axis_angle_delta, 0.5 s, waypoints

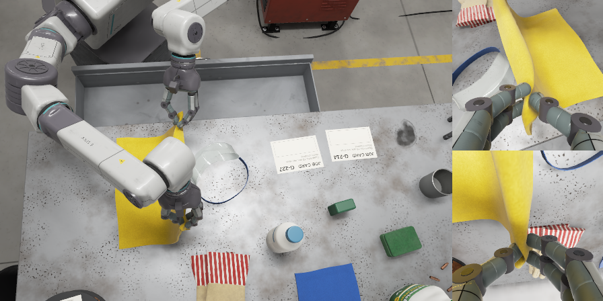R 789 -434 304, 29 -19 -94, 71 70 7, 0, tips 0 -13 146, 12 5 147, -12 4 148. L 604 -247 301, 36 -54 -76, -90 -41 -13, 0, tips 0 10 146, 12 -4 148, -12 -7 147. Camera 884 -501 1154, -15 30 -94, 78 63 8

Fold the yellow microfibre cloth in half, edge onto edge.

right position: -4.0 -4.5 -3.9; rotation: 0.99 -0.15 0.00 0.5; thumb: 0.0 1.4 -0.6; index: 0.0 -1.0 -0.5; middle: 0.0 -1.3 -0.7
left position: -4.3 -5.1 -3.6; rotation: -0.01 -0.70 0.71 0.7; thumb: 0.0 -1.3 -0.6; index: 0.0 1.2 -0.6; middle: 0.0 1.1 -0.5
